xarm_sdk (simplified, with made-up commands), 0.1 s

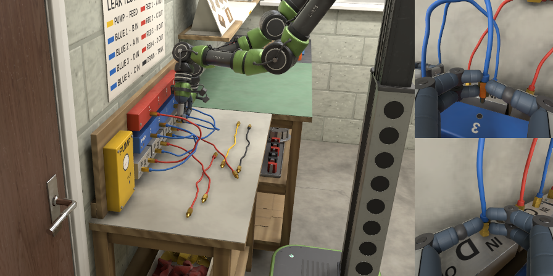R 640 -25 905, 9 57 -81, -10 82 57, 4, tips 0 -9 127, 12 11 131, -12 12 132. L 596 108 983, 0 -26 -97, 0 97 -26, 5, tips 0 11 126, 12 -10 130, -12 -11 130. Base. Camera 192 1701 1614, 18 -90 -40, -98 -20 2
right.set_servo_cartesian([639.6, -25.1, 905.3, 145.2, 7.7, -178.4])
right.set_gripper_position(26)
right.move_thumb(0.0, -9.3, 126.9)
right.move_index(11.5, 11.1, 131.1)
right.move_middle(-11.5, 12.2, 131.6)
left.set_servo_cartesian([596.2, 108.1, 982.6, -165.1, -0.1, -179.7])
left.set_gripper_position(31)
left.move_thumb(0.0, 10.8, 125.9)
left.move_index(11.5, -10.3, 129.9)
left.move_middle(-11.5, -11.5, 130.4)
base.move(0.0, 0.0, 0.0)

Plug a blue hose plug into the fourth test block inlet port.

right.set_servo_cartesian([651.9, -25.1, 908.1, 145.0, 8.1, -178.8])
right.set_gripper_position(0)
right.move_thumb(0.0, 1.4, 120.7)
right.move_index(11.5, 0.1, 124.2)
right.move_middle(-11.5, 0.0, 124.2)
left.set_servo_cartesian([597.3, 108.1, 982.0, -165.1, -0.2, -179.7])
left.set_gripper_position(0)
left.move_thumb(0.0, 1.9, 120.6)
left.move_index(11.5, -1.4, 124.6)
left.move_middle(-11.5, -1.5, 123.5)
base.move(0.1, 0.0, 0.0)
